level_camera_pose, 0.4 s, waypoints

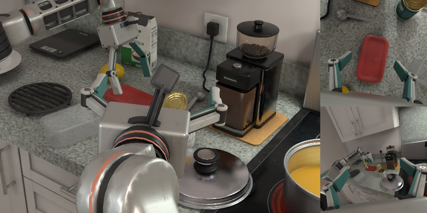R 3 331 638, 10 7 99, 99 6 -11, 144. L -63 652 1286, 28 94 -20, -57 0 -82, 125. Camera 720, 1 49 87, 100 -2 0
R501583409510507599599506489144 L484663571528594480443500418125

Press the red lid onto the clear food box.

L484670571528594481443500418125
